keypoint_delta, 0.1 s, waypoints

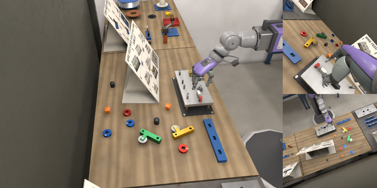R 240 693 819, 0 100 0, -96 0 -28, 30, tips 15 14 122, 15 82 123, 6 36 87, -9 31 78, -18 32 70. Base. Camera 834, -3 67 75, 100 5 0

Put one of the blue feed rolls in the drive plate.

R500500501496500501504500503t500500500i500500500m500500500r500500499l500500500 B504506500
